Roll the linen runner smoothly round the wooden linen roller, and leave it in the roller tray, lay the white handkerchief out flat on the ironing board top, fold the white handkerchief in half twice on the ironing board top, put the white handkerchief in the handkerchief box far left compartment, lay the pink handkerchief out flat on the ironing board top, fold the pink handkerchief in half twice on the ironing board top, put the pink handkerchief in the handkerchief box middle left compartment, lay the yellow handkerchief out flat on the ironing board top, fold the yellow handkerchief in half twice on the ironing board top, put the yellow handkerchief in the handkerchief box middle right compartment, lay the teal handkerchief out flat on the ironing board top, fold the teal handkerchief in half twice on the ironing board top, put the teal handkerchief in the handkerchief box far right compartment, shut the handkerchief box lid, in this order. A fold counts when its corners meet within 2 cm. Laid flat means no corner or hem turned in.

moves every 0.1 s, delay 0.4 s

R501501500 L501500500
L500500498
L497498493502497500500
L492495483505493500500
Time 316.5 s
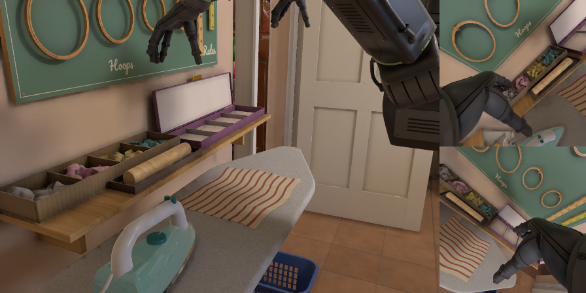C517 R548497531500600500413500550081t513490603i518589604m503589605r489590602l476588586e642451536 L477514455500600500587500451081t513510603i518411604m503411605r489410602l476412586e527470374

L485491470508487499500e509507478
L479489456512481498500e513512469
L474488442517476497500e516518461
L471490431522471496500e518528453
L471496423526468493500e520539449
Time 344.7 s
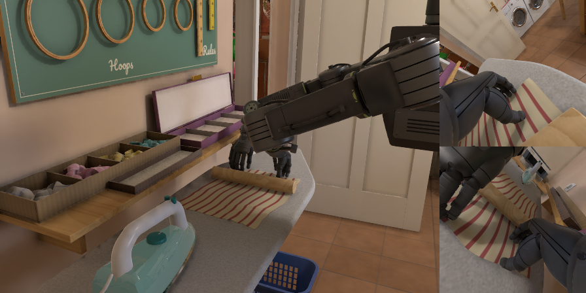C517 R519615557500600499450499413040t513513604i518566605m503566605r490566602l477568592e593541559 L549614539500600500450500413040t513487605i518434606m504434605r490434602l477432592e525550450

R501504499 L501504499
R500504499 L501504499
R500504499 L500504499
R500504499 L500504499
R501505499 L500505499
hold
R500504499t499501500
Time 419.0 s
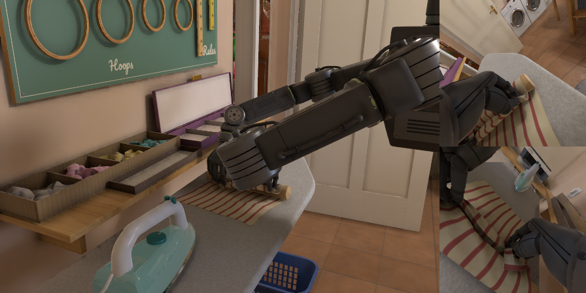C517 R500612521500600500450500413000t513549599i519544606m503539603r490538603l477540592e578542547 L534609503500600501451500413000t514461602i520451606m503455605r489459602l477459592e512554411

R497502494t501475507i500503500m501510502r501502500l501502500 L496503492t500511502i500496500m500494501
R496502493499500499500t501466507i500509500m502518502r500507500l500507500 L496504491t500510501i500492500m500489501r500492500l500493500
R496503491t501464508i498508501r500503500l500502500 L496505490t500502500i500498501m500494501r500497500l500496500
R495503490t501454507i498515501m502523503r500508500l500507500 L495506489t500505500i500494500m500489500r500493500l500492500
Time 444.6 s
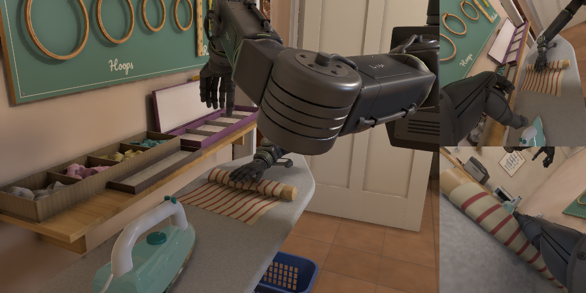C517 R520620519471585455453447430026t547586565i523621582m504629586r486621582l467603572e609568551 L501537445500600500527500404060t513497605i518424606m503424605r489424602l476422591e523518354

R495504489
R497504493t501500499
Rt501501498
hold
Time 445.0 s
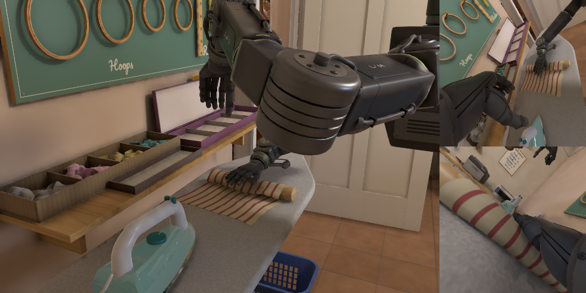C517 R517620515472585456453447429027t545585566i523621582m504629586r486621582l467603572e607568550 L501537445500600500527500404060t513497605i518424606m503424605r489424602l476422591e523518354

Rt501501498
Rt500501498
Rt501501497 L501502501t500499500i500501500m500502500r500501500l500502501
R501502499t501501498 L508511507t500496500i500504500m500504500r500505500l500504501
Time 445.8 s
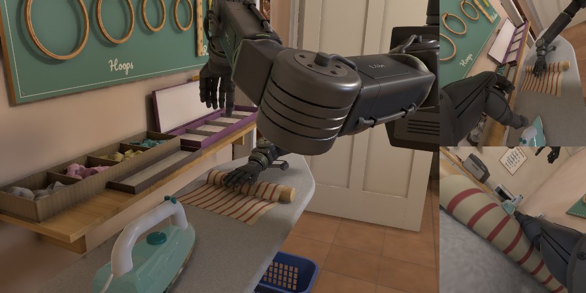C517 R516620512471585457453448429025t546588562i523621582m504629586r486621582l467603572e606568549 L501537445500600500527500404060t513497605i518424606m503424605r489424602l476423591e523518354

R501496501499499501500t500499501 L531543527t500490500i500505500m500506500r500506500l500505500
R502496501 L531542526501501500500t500490500i500509500m500505500r500505500
R502496501t499500501 L532541525t500496500i500506500m500506500r500506500l500505500
R502497501 L533539526t500496500i500509500m500507500r500507500l500509500
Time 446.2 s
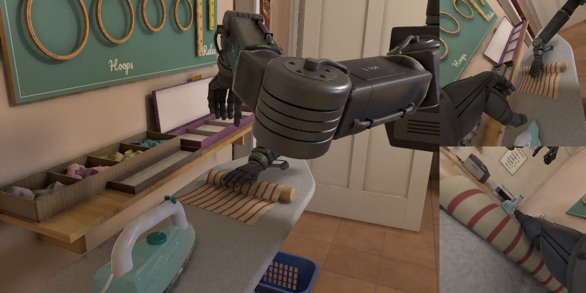C517 R516620512471585456453448429024t548588561i523621582m504629586r486621582l467603572e606568549 L506545450500600499527499404050t513492605i518430606m503430605r489430602l477429592e521520356

R502497501 L534536527t500494500i500507500m500506500r500507500l500506500
R502499502499500501500 L535536527t500490500i500506500m500510500r500510500l500509500
R502499502t501500500 L535536526t500495500i500506500m500505500r500505500
R503500503 L537535527t500495500i500506500m500505500r500506500l500506500e489529537
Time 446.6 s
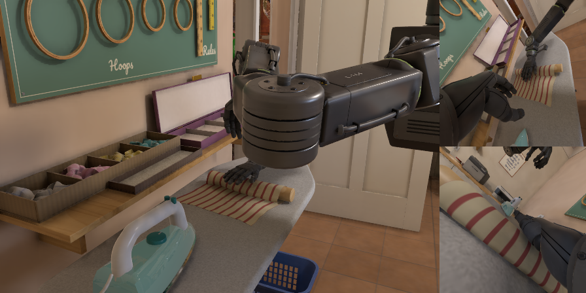C517 R516618513471585455454447429025t547587562i523621582m504629586r486621582l467603572e606568550 L515558458500600499527499404032t513482605i518438606m503437605r489437602l477435592e517525362

R504500503 L538533528502500501500t500494498i500505499m500502499
R506501505t498501500 L541531529t500498500m500501500r500502500
R508501506t497501500 L543530529503500501500t500494498i500504499m500502499r500501500
R510500509 L544530529503500501500t501486495i499508498m500504499e498531547
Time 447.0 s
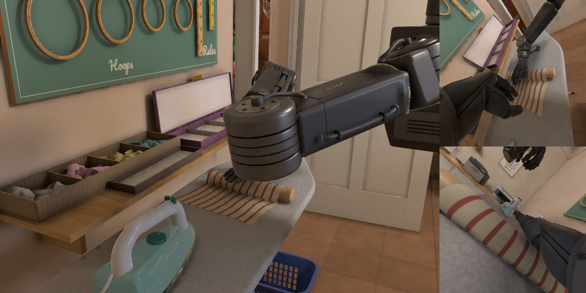C517 R516617513471584455454446429025t547587562i523621582m504629586r486621582l467603572e607568550 L525570466500600499526500403016t513474605i518446606m503447605r489447602l476445592e513534371

R511500510t499500500 L545529530503500500500t500501500i500499500m500500501e499525550
R512500512t501499500 L544529529503500501500t500498500i499500500m500501500e501523550
R512501512 L543529528503500501500t499507502i500496501e507527547
R513501513 L540529525503500501500i500498501m500501500e512530541
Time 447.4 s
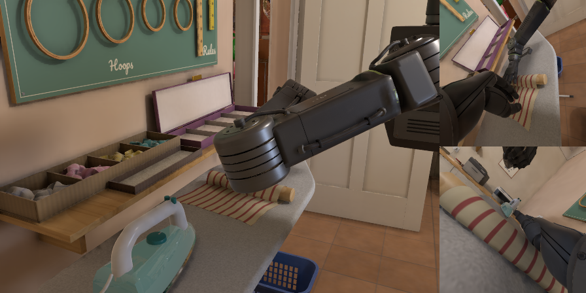C517 R518617515470584455455446429025t547588562i523621582m504629586r486621582l467603572e608568550 L536579475499600501526501403008t513470604i518451605m503449605r489449602l476448592e511544384

R512501512 L537528523503500500500t500504501r500501500l500501500
R511501512 L531528519503500500500
R510501512 L525529516503500501500
R509501512 L517529511503500501500
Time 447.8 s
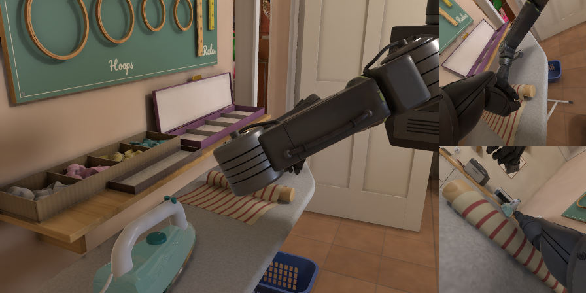C517 R521617518470584455455446429025t546587562i523621582m504629586r486621582l467603572e611567552 L549588484498600504526504404003t513467603i517452605m503450605r489450602l476448592e511552399

R508502511 L511529508
R507502510 L507528505
R506503509 L504529503
R506503508 L503529502e506508498
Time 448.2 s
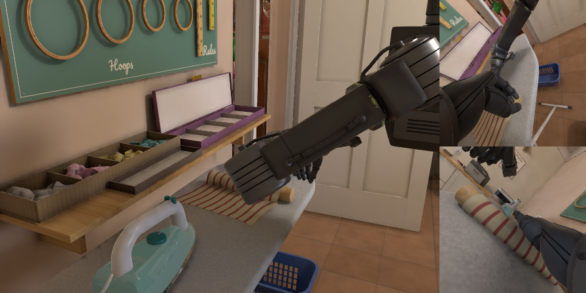C517 R524617522470584455455446429025t546587562i523621582m504629586r486621582l467603572e614567554 L559597491498600506526507404007t513471604i517450605m503451605r489451602l476449592e516561409

R505503507 L502529501
R504502505 L502522500
L501514500
hold
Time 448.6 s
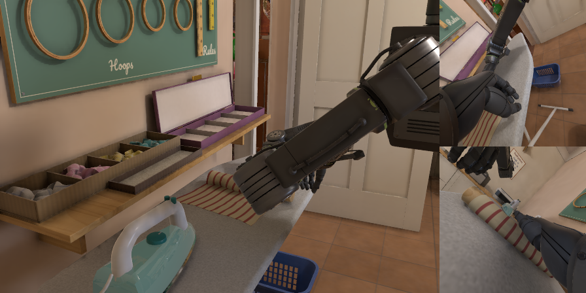C517 R526618526470584455455446429025t546587562i523621582m504629586r486621582l467603572e615566554 L562605494497600508526508404007t513471604i517450605m503451605r489451602l476449592e520566410

hold
hold
R501501499
hold
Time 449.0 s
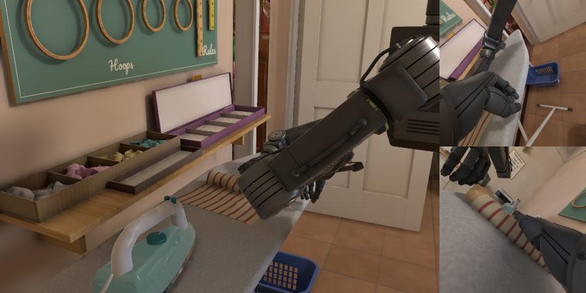C517 R527618528470584455455446429025t546587562i523621582m504629586r486621582l467603572e616566554 L563613494497600508526509404007t513471604i517450605m503451605r489451602l476449592e521568409

hold
hold
R501501498
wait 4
L499501500
L497500501
L495500502
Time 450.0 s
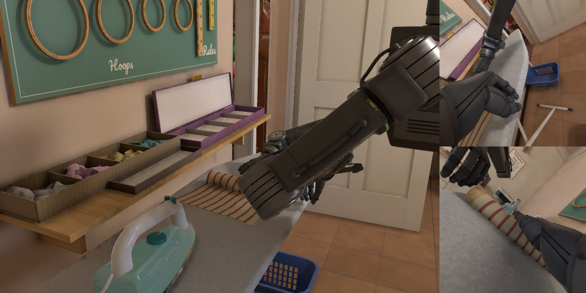C517 R528619527470584455455446429025t546587562i523621582m504629586r486621582l467603572e616567554 L562613494497600508526509404007t513471604i517450605m503451605r489451602l476449592e522568409

L494500503
L494500503
L494500503
L494500503
L494500504
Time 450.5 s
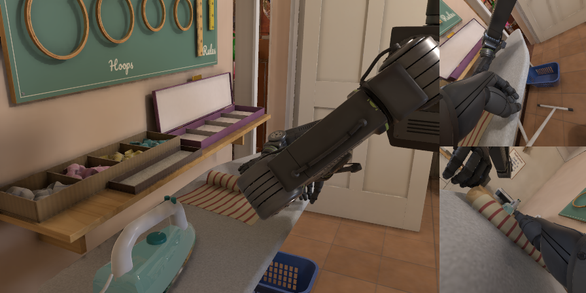C517 R528619527470584455455446429025t546587562i523621582m504629586r486621582l467603572e616567554 L561613495497600508526509404007t513471604i517450605m503451605r489451602l476449592e521568409

L494500504
L494500503l500499500
L494500503
L493500503
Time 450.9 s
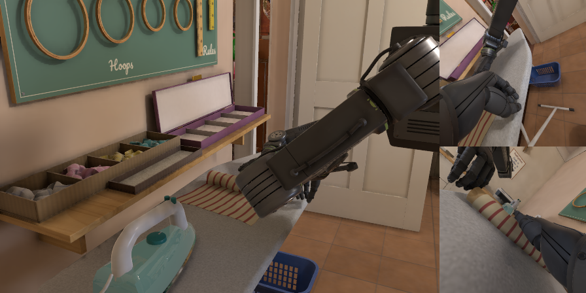C517 R528619527470584455455446429025t546587562i523621582m504629586r486621582l467603572e616567554 L559613496497600508526509404007t513471604i517450605m503451605r489451602l477449592e521567409

L494499503
L494499503
L496500502
L498500501500500499500
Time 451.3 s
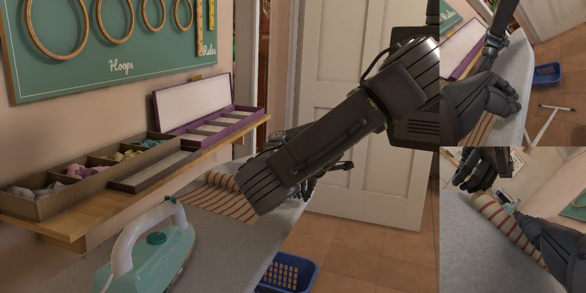C517 R528619527470584455455446429025t546587562i523621582m504629586r486621582l467603572e616567554 L557613497497600508526509404007t513471604i517450605m503451605r489451602l477449592e520566409

hold
hold
hold
R500501501500501500500 L506496495
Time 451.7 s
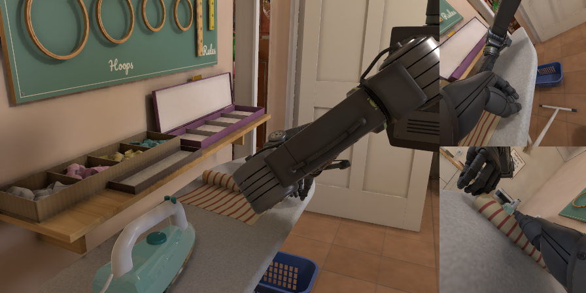C517 R528619527470584455455446429025t546587562i523621582m504629586r486621582l467603572e616567554 L555612498497600508526509404008t513471604i517450605m503451605r489451602l477449592e519565410

R499501502501502499500 L512492490500500501500
R499501502501503499500 L515486487
R499500501 L513483485e497497497
R499501500 L504478483499500500500e492490494
R498501500500501500500 L495474480498500500500e487483488
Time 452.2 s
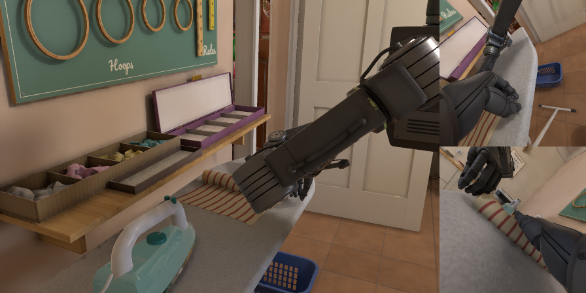C517 R528619527470584455454446429025t546587562i523621582m504629586r486621582l467603572e616567554 L555612498498600508526508404008t513471604i517450605m503451605r489451602l477449592e519565410

R498502501 L486469472497500499500e483476478
R498503501e496498501 L480464465496500499500
R499504501 L475461458496500499500
R499504501 L472463457496500499500
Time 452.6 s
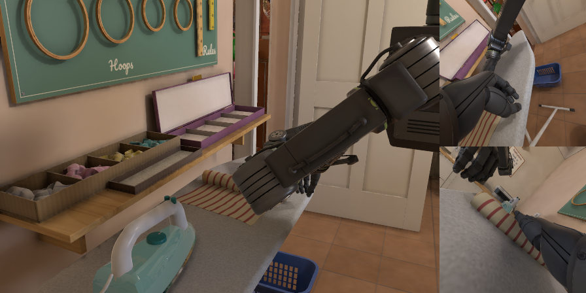C517 R527619528470585456452447430025t546587562i523621582m504629586r486621582l467603572e616566555 L559607494497600508526509404007t513471604i517450605m503451605r489451602l477448592e519565408

L478473468
R500503500 L487485481
hold
L499498497499500500500
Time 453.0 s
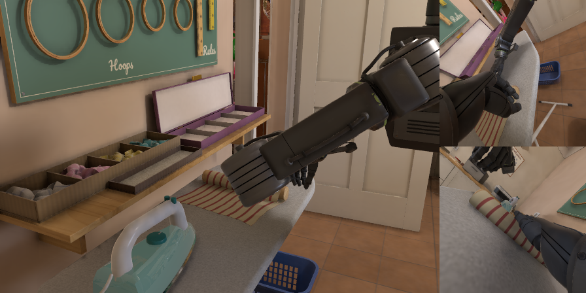C517 R526619529470585456452447431025t546587562i523621582m504629586r486621582l467603572e615566555 L554597485498600505527505404007t513471604i517450605m503451605r489451602l477448592e513556400

hold
R501501500
hold
hold
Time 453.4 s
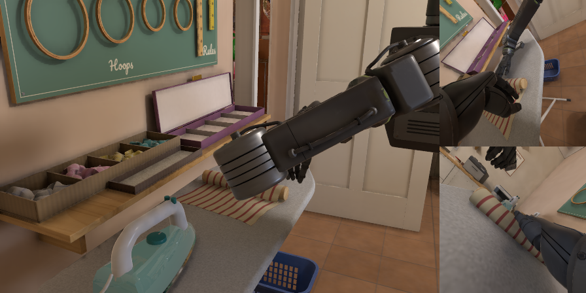C517 R526620529470585456452447430025t546587562i523621582m504629586r486621582l467603572e615566554 L548590477499600503527503404007t513471604i517450605m503451605r489451602l477448592e511549391

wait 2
R500502499
R500503499
hold
R500503499
